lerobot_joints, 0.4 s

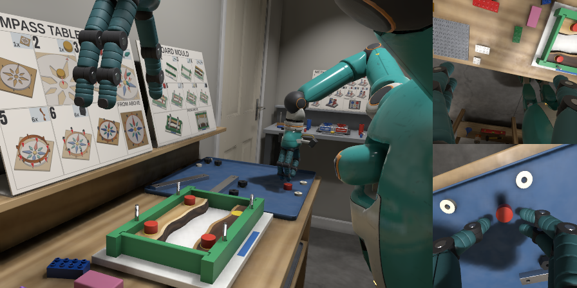R joints 56 121 -63 133 100 -59 -37, 277 -433 916, 0 0 -100, 41 91 0, 38, tips 0 -28 145, 12 27 146, -12 27 147. L joints 115 79 -66 83 -72 115 -54, 470 337 1199, 0 0 -100, 0 -100 0, 126, tips 0 75 145, 12 -74 147, -12 -74 147. Torso joints 460. Base. Camera 298 702 1218, 19 -96 -19, -98 -20 5
{"right_j1.pos": 55.5, "right_j2.pos": 121.5, "right_j3.pos": -63.4, "right_j4.pos": 132.6, "right_j5.pos": 100.0, "right_j6.pos": -59.1, "right_j7.pos": -36.5, "right_grip.pos": 30, "right_thumb_x.pos": 0.0, "right_thumb_y.pos": -27.9, "right_thumb_z.pos": 145.4, "right_index_x.pos": 11.5, "right_index_y.pos": 26.9, "right_index_z.pos": 146.3, "right_middle_x.pos": -11.5, "right_middle_y.pos": 26.6, "right_middle_z.pos": 146.6, "left_j1.pos": 114.8, "left_j2.pos": 78.9, "left_j3.pos": -66.3, "left_j4.pos": 83.3, "left_j5.pos": -71.6, "left_j6.pos": 115.3, "left_j7.pos": -54.2, "left_grip.pos": 100, "left_thumb_x.pos": 0.0, "left_thumb_y.pos": 75.1, "left_thumb_z.pos": 145.4, "left_index_x.pos": 11.5, "left_index_y.pos": -74.1, "left_index_z.pos": 146.5, "left_middle_x.pos": -11.5, "left_middle_y.pos": -74.1, "left_middle_z.pos": 146.5, "t1.pos": 460.5, "forward.pos": 0.0, "left.pos": 0.0, "turn_left.pos": 0.0}

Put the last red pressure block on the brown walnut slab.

{"right_j1.pos": 55.1, "right_j2.pos": 121.2, "right_j3.pos": -63.6, "right_j4.pos": 132.7, "right_j5.pos": 99.2, "right_j6.pos": -58.6, "right_j7.pos": -36.0, "right_grip.pos": 30, "right_thumb_x.pos": 0.0, "right_thumb_y.pos": -28.0, "right_thumb_z.pos": 145.4, "right_index_x.pos": 11.5, "right_index_y.pos": 27.0, "right_index_z.pos": 146.3, "right_middle_x.pos": -11.5, "right_middle_y.pos": 26.7, "right_middle_z.pos": 146.6, "left_j1.pos": 114.8, "left_j2.pos": 78.9, "left_j3.pos": -66.3, "left_j4.pos": 83.3, "left_j5.pos": -71.6, "left_j6.pos": 115.3, "left_j7.pos": -54.2, "left_grip.pos": 100, "left_thumb_x.pos": 0.0, "left_thumb_y.pos": 75.1, "left_thumb_z.pos": 145.4, "left_index_x.pos": 11.5, "left_index_y.pos": -74.1, "left_index_z.pos": 146.5, "left_middle_x.pos": -11.5, "left_middle_y.pos": -74.1, "left_middle_z.pos": 146.5, "t1.pos": 460.5, "forward.pos": -0.1, "left.pos": -0.2, "turn_left.pos": 0.0}
